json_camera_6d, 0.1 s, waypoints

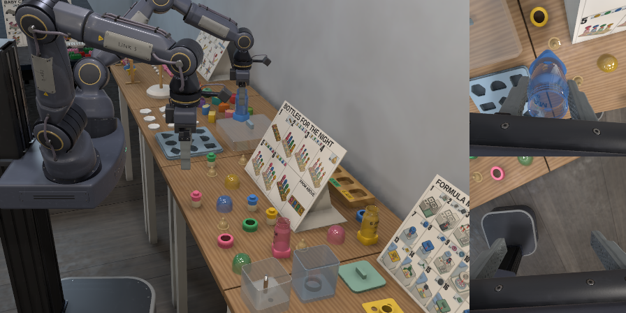R -111 -11 1181, -3 88 47, 4 47 -88, 110. L 25 -210 1879, -2 88 47, 1 47 -88, 48. Base. Camera 954, 3 -88 -47
{"right": {"position": [-0.111, -0.011, 1.181], "rotation": [0.999, 0.004, 0.052, 0.044, 0.471, -0.881], "gripper": 0.110}, "left": {"position": [0.025, -0.210, 1.879], "rotation": [1.000, 0.015, 0.025, 0.015, 0.472, -0.882], "gripper": 0.048}, "base": [0.000, 0.000, 0.000]}

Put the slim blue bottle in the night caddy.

{"right": {"position": [-0.111, -0.012, 1.182], "rotation": [0.999, 0.004, 0.052, 0.044, 0.471, -0.881], "gripper": 0.110}, "left": {"position": [0.024, -0.211, 1.879], "rotation": [1.000, 0.011, 0.030, 0.021, 0.475, -0.880], "gripper": 0.040}, "base": [0.108, -0.042, 0.110]}
